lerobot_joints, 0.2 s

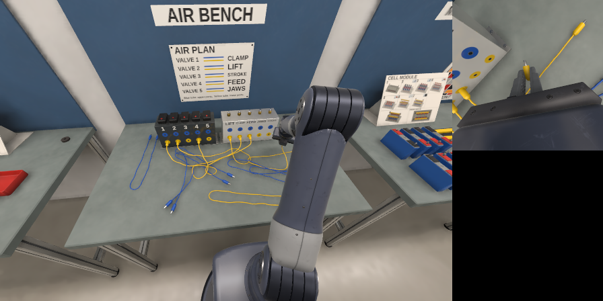R joints 20 41 83 -10 26 16, 607 -220 70, 44 -24 -86, -48 -88 0, 12. Torso joints 480. Base. Camera 21 144 657, 69 -8 -72, -11 -99 0
{"j1.pos": 20.3, "j2.pos": 41.3, "j3.pos": 83.2, "j4.pos": -9.6, "j5.pos": 25.8, "j6.pos": 16.2, "grip.pos": 11, "t1.pos": 480.2, "forward.pos": 0.0, "left.pos": 0.0, "turn_left.pos": 0.0}

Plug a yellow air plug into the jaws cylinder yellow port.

{"j1.pos": 17.6, "j2.pos": 40.9, "j3.pos": 83.7, "j4.pos": 5.7, "j5.pos": 25.5, "j6.pos": -8.2, "grip.pos": 0, "t1.pos": 480.2, "forward.pos": 0.0, "left.pos": 0.0, "turn_left.pos": 0.0}
